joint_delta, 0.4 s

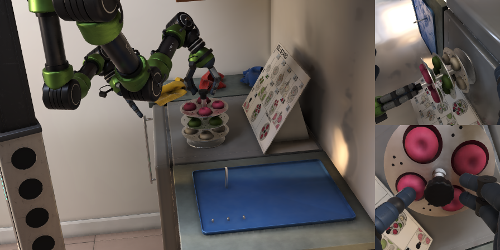R joints -44 32 78 -42 -106 -102, 537 119 1046, 0 -1 -100, -68 73 -1, 48, tips 0 -33 146, 12 32 147, -12 32 147. L joints 52 -9 107 34 -106 -136, 345 299 985, 18 -92 -35, 30 39 -87, 126, tips 0 75 145, 12 -74 147, -12 -74 147. Torso joints 747. Base. Camera -230 -1378 1704, 38 82 -42, 89 -45 -7

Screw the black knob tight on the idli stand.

R510502553495470454504t500497500i500502500m500503500 B500500500
